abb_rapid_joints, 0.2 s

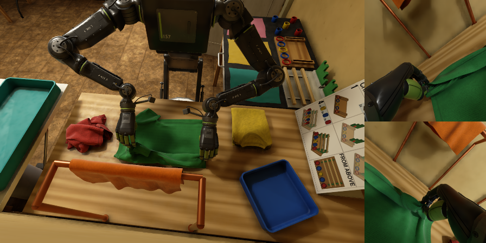R joints 76 47 -109 115 2 -62 99, 524 -154 75, 38 3 -92, 92 8 38, 0, tips 14 47 121, 23 57 125, 5 59 125, -12 53 122, -27 55 109. L joints 49 43 -76 108 1 -64 79, 545 155 52, 36 0 -93, -93 0 -36, 0, tips 15 -44 122, 19 -58 125, 4 -54 123, -13 -52 122, -27 -54 109. Torso joints 434. Base. Camera 837 92 812, -51 -5 -86, -10 100 0
T_ROB_R: MoveAbsJ [76.1,47.1,-108.8,115.4,1.8,-61.8,99.4], vmax, fine, tool0;
T_ROB_R: g_MoveTo 0.0;
T_ROB_R: Set_thumb [14.4,46.8,120.8];
T_ROB_R: Set_index [23.1,57.5,125.4];
T_ROB_R: Set_middle [4.6,58.9,125.1];
T_ROB_R: Set_ring [-12.5,52.6,121.6];
T_ROB_R: Set_little [-27.2,54.5,109.3];
T_ROB_L: MoveAbsJ [48.7,42.9,-75.5,108.1,0.8,-64.3,79.1], vmax, fine, tool0;
T_ROB_L: g_MoveTo 0.0;
T_ROB_L: Set_thumb [14.8,-43.9,121.8];
T_ROB_L: Set_index [18.8,-58.0,125.4];
T_ROB_L: Set_middle [3.7,-54.1,123.2];
T_ROB_L: Set_ring [-12.7,-51.9,121.6];
T_ROB_L: Set_little [-27.2,-53.8,109.3];
Set_torso [433.6];
Set_base [0.0,0.0,0.0];

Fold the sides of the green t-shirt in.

T_ROB_R: MoveAbsJ [72.8,47.2,-109.1,115.5,-2.7,-62.8,101.3], vmax, fine, tool0;
T_ROB_R: Set_thumb [18.3,66.6,110.7];
T_ROB_R: Set_index [20.1,41.6,118.8];
T_ROB_R: Set_middle [4.7,50.2,121.2];
T_ROB_R: Set_little [-27.5,55.0,109.4];
T_ROB_L: MoveAbsJ [47.4,43.1,-75.7,108.5,-1.4,-64.2,80.2], vmax, fine, tool0;
T_ROB_L: Set_thumb [18.7,-66.4,110.4];
T_ROB_L: Set_index [19.8,-40.6,118.4];
T_ROB_L: Set_middle [4.1,-50.1,121.2];
T_ROB_L: Set_ring [-12.7,-52.3,121.6];
T_ROB_L: Set_little [-27.5,-54.1,109.3];
Set_base [-0.1,0.0,0.0];
